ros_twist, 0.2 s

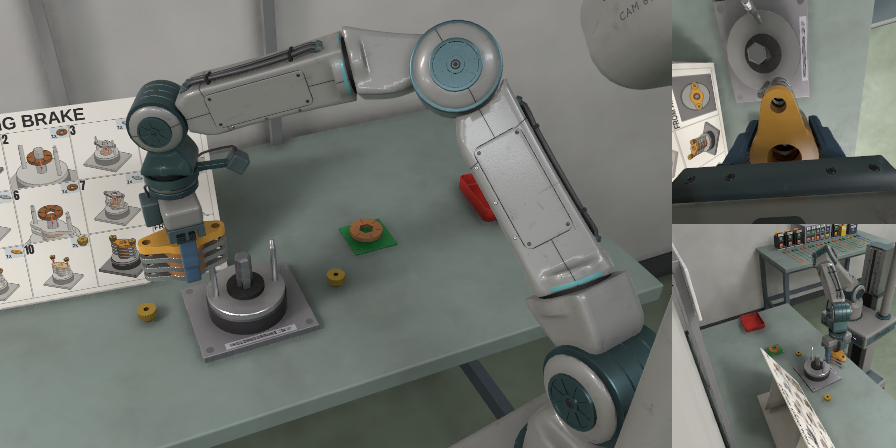R 529 313 1008, 0 -1 -100, -99 16 0, 58. Camera -237 526 1657, 68 -40 -61, -52 -86 -1

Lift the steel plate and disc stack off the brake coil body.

twist: {linear: {x: -0.019, y: 0.212, z: -0.113}, angular: {x: 0.00, y: 0.00, z: 0.00}}
gripper: {position: 0.048}
